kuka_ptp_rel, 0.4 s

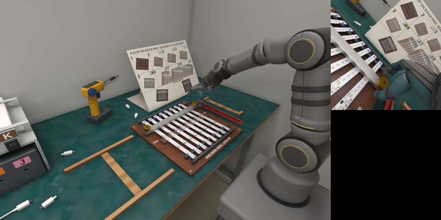R joints 8 10 -11 113 34 26 -47, 504 -94 35, 0 0 -100, 100 4 0, 47, tips 12 10 104, 18 69 105, 3 69 106. Torso joints 378. Base. Camera 58 531 450, 62 -59 -52, -68 -73 2

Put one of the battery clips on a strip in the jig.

PTP_REL {A1 1.48, A2 -0.77, A3 0.07, A4 -3.53, A5 0.44, A6 7.05, A7 -5.29}
